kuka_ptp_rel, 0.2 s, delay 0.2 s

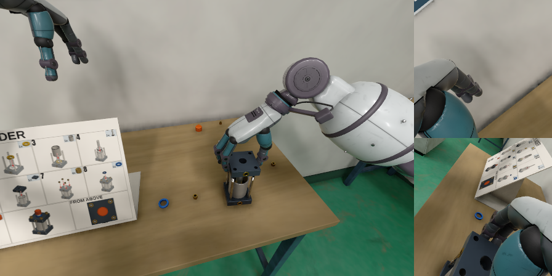R joints 85 52 -42 120 99 -85 -29, 573 -141 1006, -2 -1 -100, 0 100 -1, 72, tips 22 12 153, 33 105 155, 9 105 154. L joints 99 41 -24 106 53 -115 31, 742 306 1233, 0 0 -100, -100 0 0, 119, tips 21 14 152, 30 -130 154, 6 -130 154. Torso joints 400. Base. Camera 234 -8 1364, 79 -7 -61, -9 -100 0

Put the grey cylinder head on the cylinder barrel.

R: PTP_REL {A1 -0.18, A2 -0.13, A3 -0.31, A4 -0.07, A5 -0.58, A6 0.12, A7 0.11}
R: GRIP(57.5)
